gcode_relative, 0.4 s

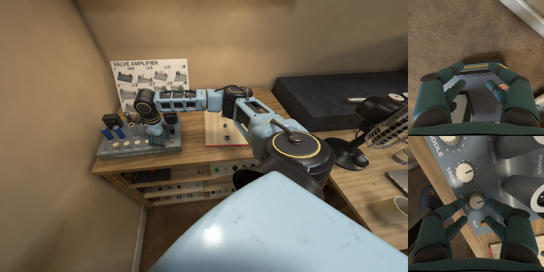R 516 -210 896, 2 -2 -100, 52 -85 3, 35, tips 18 -25 131, 19 25 131, -19 24 131, -19 -24 131. L 51 316 418, -10 0 -99, 98 -17 -10, 40, tips 19 28 131, 19 -28 131, -19 -28 131, -19 27 131. Base. Head -47 50. Camera 105 -56 1397, 44 -47 -77, -73 -68 0

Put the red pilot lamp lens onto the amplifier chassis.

T1 G91 G1 X-11.0 Y-27.1 Z34.3 A0.0 B-0.1 C-1.5 S35.9
T2 G91 G1 X0.0 Y0.0 Z0.0 A0.0 B0.0 C0.0 S40.1
